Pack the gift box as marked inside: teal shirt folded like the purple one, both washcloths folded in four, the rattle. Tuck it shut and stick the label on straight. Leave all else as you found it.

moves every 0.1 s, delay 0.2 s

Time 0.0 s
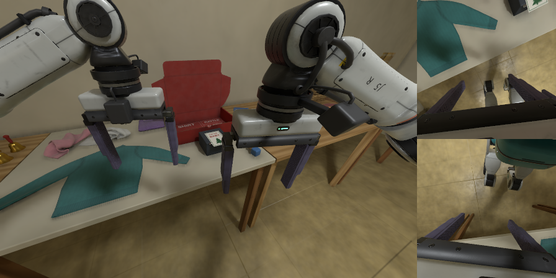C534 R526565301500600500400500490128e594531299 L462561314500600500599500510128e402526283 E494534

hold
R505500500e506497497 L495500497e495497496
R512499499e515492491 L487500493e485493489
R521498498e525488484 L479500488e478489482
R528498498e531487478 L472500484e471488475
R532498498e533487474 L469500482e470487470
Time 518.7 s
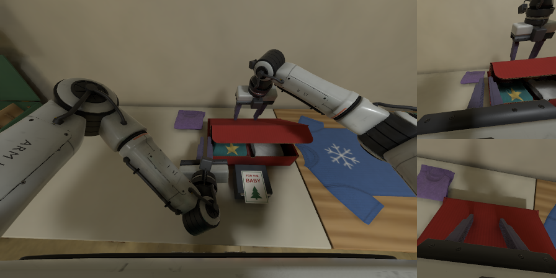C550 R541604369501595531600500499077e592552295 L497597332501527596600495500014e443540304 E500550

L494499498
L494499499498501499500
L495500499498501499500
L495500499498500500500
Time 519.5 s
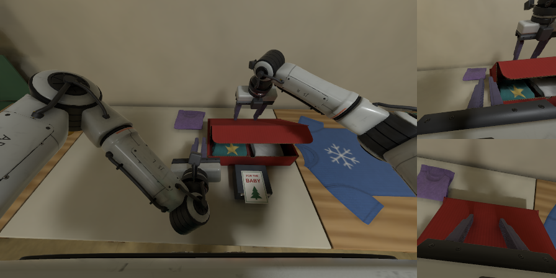C550 R541604369501595531600500499077e592552295 L493597331503533594600494499014e437537304 E500550

hold
hold
L499495495497501499503
L498490491493501498497
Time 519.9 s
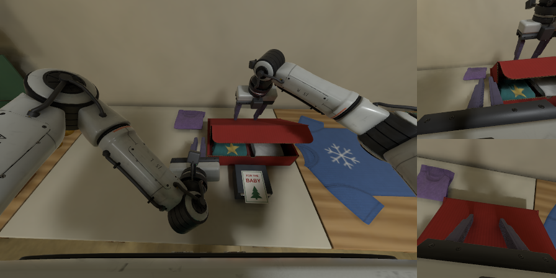C550 R541604369501595531600499499077e592552295 L492596331503533594600494500014e436537304 E500550

L498486488489502498500
L499485487486502498495e477480496
L501484488485502497505e474477495
L502485489485503497490
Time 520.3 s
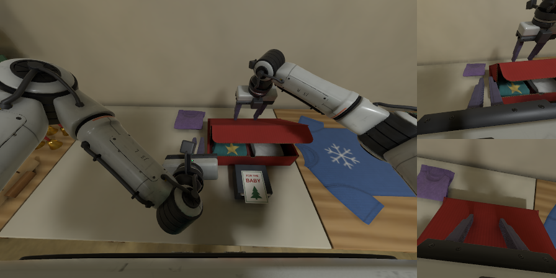C550 R541604369501595531600500499077e593552295 L492591326506548588600491498017e428530303 E500550

L503487491486503497500
L504488493486502497500
L508490495485502498500
L512493497485502498500
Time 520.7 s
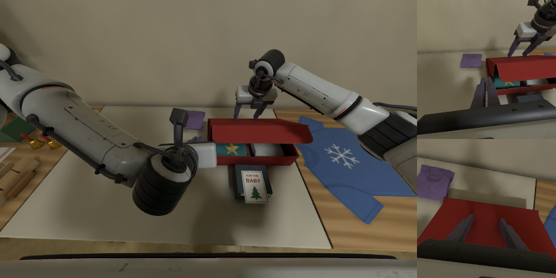C550 R541604369501595531600500499077e593552295 L493585322512565575599486497005e417523300 E500550

L519494499486503497500
L527493501486503497495e507494501
L534493503485502497500e517495504
L539494503485502497500e523498506
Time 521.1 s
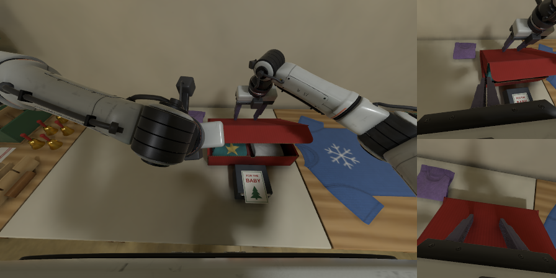C550 R541604369501595531600499499077e593552295 L501582321517580558598481497000e417521299 E500550

L541496502485503497500
L541498502487503497500
L539502503491502498500
L536504504495501498500
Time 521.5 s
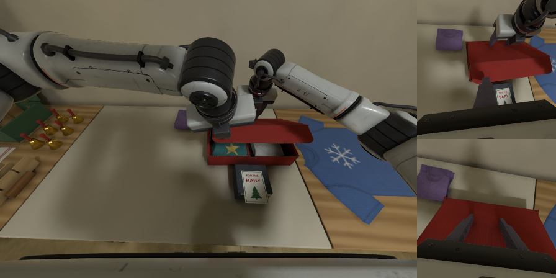C550 R541604369501595531600499499077e592552295 L519580322522590538597477498000e429521302 E500550

L533506504
L529508503
L523508503501500500500
L516506503
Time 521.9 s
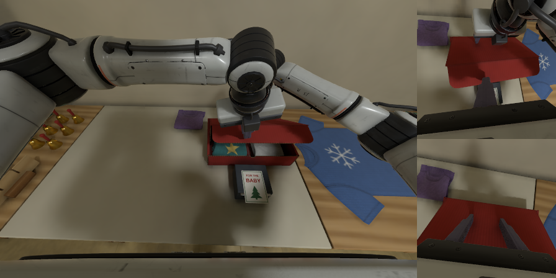C550 R541604369501595531600499499077e592552295 L533582324523591533597476499000e442524303 E500550

L508503502
hold
L500500500
hold
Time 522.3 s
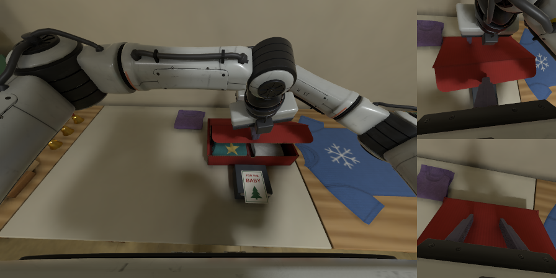C550 R541604369501595531600499499077e592552295 L538584324523591534597476499000e447525303 E500550

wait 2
R500501502
R500502503
R500503504 L499502500
R500504505 L499503500
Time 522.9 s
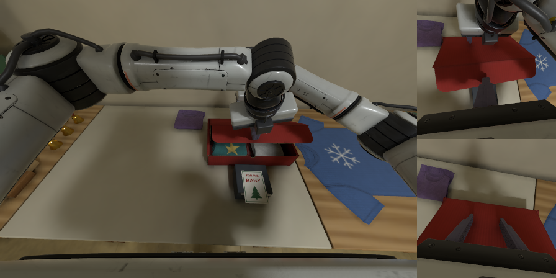C550 R541604369501595530600500499077e592552296 L538584324523591534597476499000e446525303 E500550

R500506506 L499503500
R500506506 L499504500
R500506505500500501500 L500505500e500499500
R500506504 L500506499
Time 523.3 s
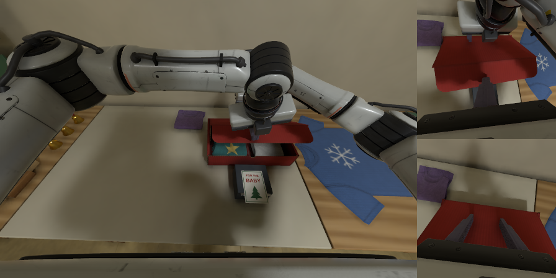C550 R541606372501595531600499499077e590552296 L537585324523591534597476499000e446525303 E500550

R500506503 L500506497
R500506502 L500508497
R500506501 L500508498
L500507498
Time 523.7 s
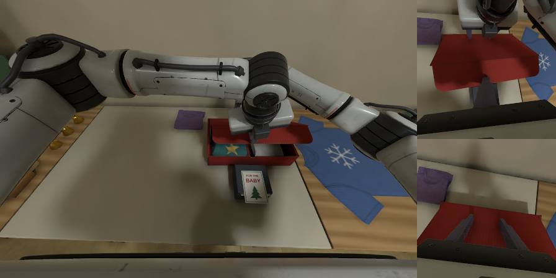C550 R541607374500595531600500499077e590553296 L537588324523591534597476499000e446526303 E500550

R500505499 L500507498
R500505499 L500507498
R500505499 L500507498
R500505499 L500507498
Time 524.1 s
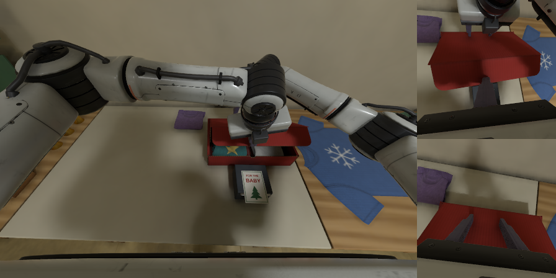C550 R541608374500595531600500499077e589553296 L537591323523591534597476499000e446528303 E500550

R500505499 L500507498
L500507498
R500504498 L500506499
L500506499
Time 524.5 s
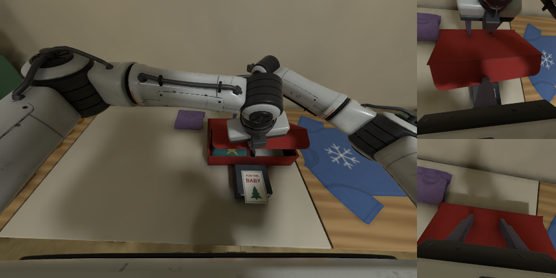C550 R541609374500595531600500499077e589553296 L537594322523591534597476499000e446529304 E500550

L500505499
R500503498 L500503499
hold
hold
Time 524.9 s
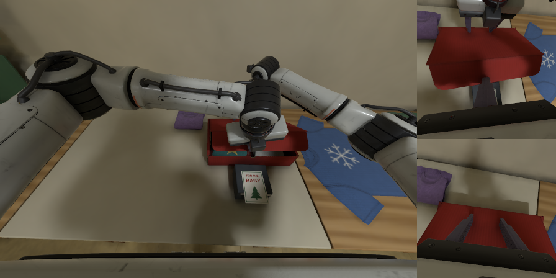C550 R541609374500595531600500499077e589554296 L537596321523591534597476499000e446530304 E500550

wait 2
L500501502
L500502504
L501503505500499500500
L501504506
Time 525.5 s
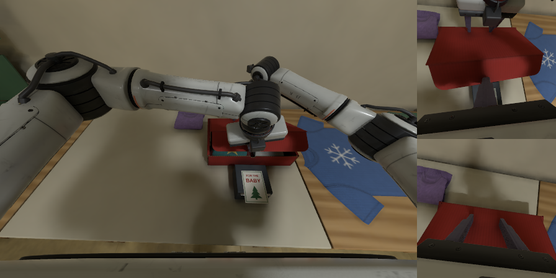C550 R541609374500595531600500499077e589554296 L537597322523591534597476499000e446531304 E500550

R499504498 L501504506
L501505505499500500500
L501506503
L500507502
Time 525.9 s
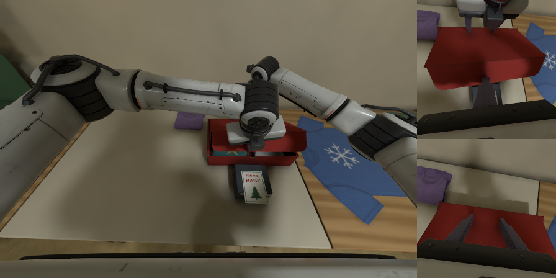C550 R541609374500595531600500499077e589554296 L537598324523591533597476500000e447532304 E500550

R501504497 L500507502
R501504497 L500508502
R501505498 L500508502
L500507502e500500500
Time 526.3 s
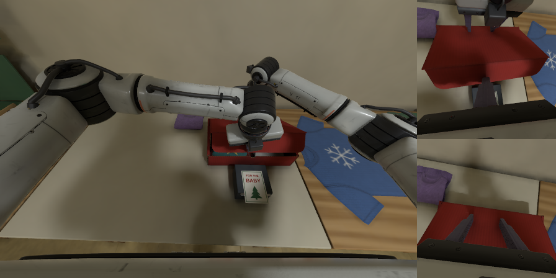C550 R541610374500595531600500499077e590554296 L537601324523592533597476500000e447534304 E500550

L500506503
L501505503
L500505502
R500503498 L500503502
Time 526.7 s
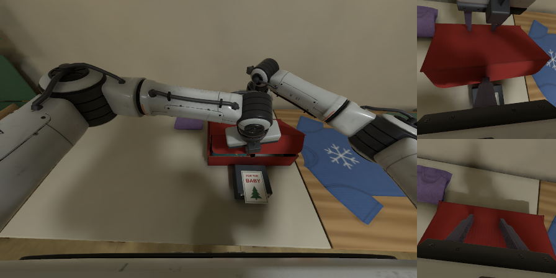C550 R541611374500595531600500499077e590554296 L538604325523592533597476500000e447535304 E500550

L500502502
hold
hold
L500502502
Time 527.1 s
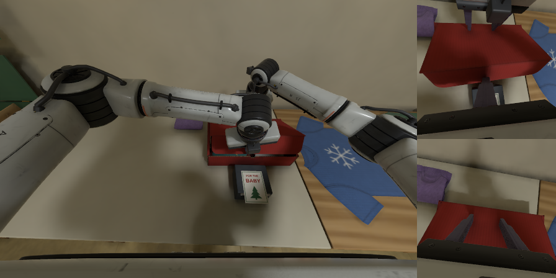C550 R541611373500595531600500499077e590554296 L537605325523592533597476500000e447535304 E500550

R500503498 L500503502501500500500
L501503503
R500504498 L501504504
L501505504
